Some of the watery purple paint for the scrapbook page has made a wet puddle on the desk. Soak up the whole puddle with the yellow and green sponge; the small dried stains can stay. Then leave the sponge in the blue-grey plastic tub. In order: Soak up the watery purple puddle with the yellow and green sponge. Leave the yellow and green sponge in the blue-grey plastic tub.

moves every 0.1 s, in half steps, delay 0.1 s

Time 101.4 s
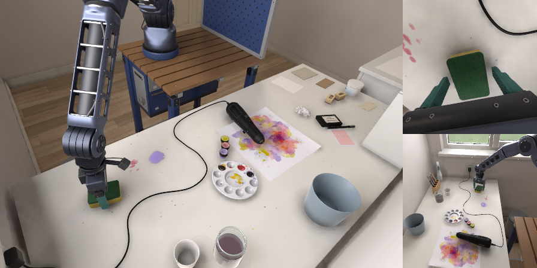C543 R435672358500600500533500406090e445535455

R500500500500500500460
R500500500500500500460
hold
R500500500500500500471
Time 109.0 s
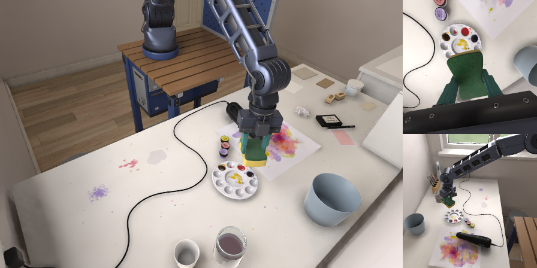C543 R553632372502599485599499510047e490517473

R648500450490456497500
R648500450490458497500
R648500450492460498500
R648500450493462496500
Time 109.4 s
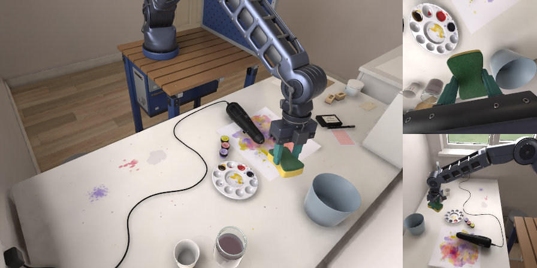C543 R573632365507598482595499530047e497527469

R646502449493464496500
R643506449493468496500
R639512453495472497500
R616516460
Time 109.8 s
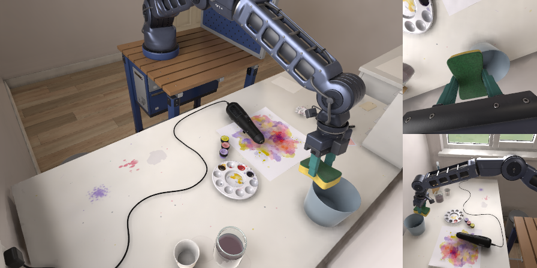C543 R598633356512597481587499549047e513551462

R590518471
R555514482
hold
R510504495498500499500
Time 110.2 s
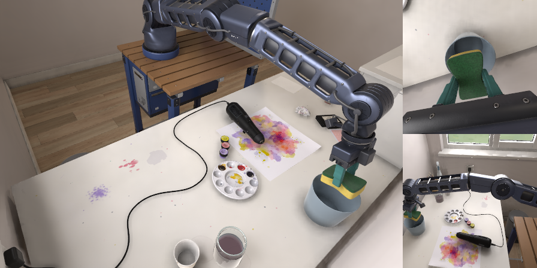C543 R609635352513597481585499553047e523568462

hold
hold
hold
R501520505
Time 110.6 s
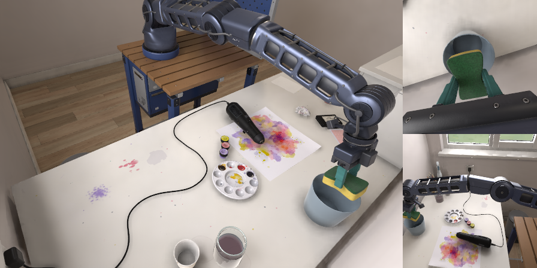C543 R610635352514597480585499553047e524571462

R499544509
R499576509
R499598506
R501612503
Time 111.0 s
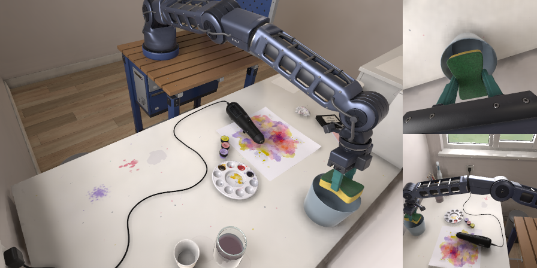C543 R610642353514597480585499553047e524570461

R501614503
R500600500
R500580500
R500562500
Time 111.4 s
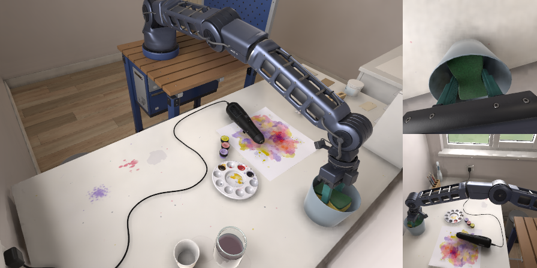C543 R610659353514597481585499553047e524577460

R500548500
R500532500
R500518500
hold
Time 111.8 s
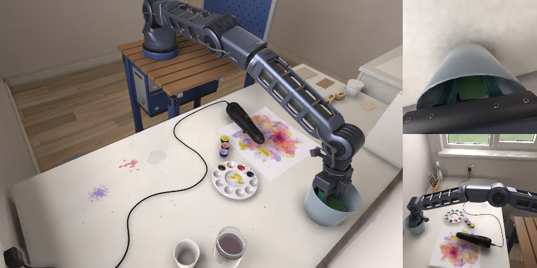C543 R610667353514597480585499553047e525582459

hold
hold
hold
R500500500500500500522
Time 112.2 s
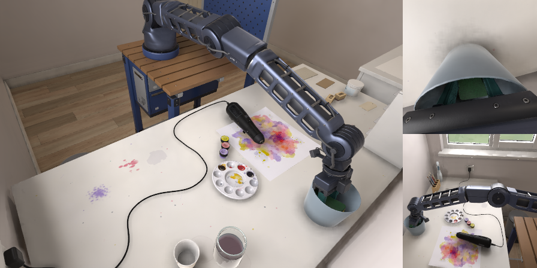C543 R610667353514597480585499553047e525582459

hold
hold
hold
hold
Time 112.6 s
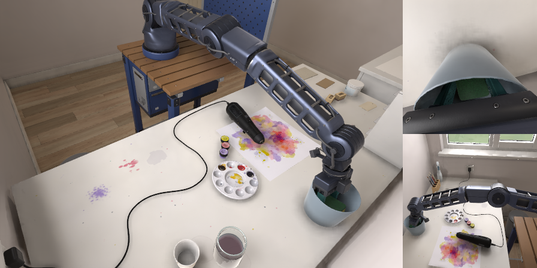C543 R610667353514597480585499553066e525582459

hold
R498486503
R495464509
R489430514
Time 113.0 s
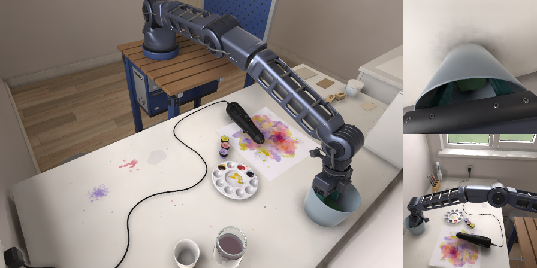C543 R610665353514597480585499553069e524580460

R485396521
R480374525e462380509
R479360527
R480370525
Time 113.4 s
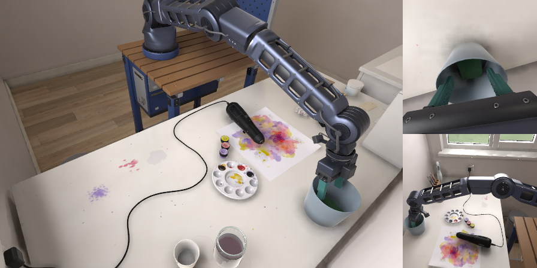C543 R607649357514597480585499553069e519563461

R485390524
R488422516
hold
R497480505
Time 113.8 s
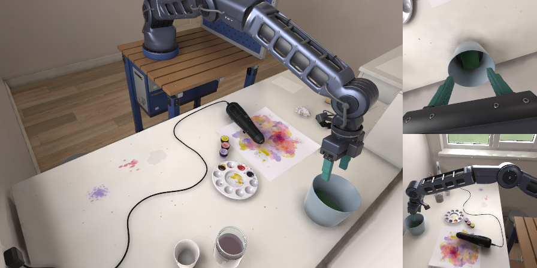C543 R605635360514597480585499553069e516553463

hold
hold
hold
hold
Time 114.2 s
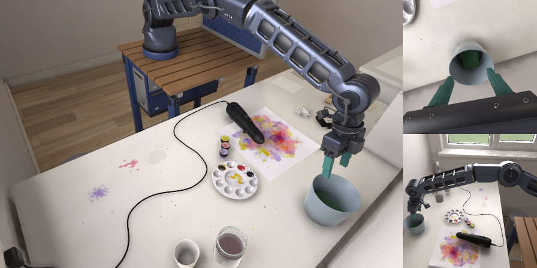C543 R605633360514597480585499553069e516551464

hold
hold
hold
hold
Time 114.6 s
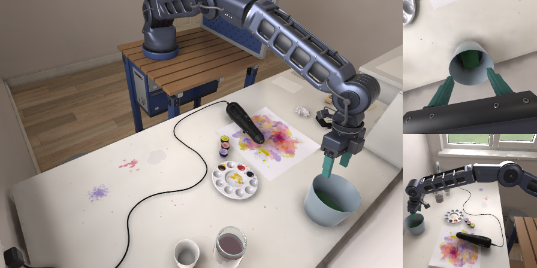C543 R605633360514597480585499553069e516551464

hold
hold
hold
hold
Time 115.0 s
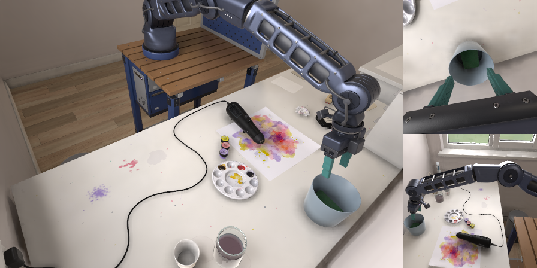C543 R605633360514597480585499553069e516551464

hold
hold
hold
hold
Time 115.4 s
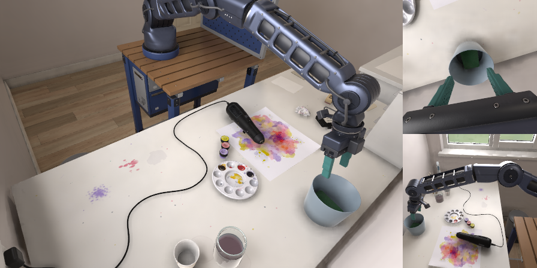C543 R605633360514597480585499553069e516551464

done
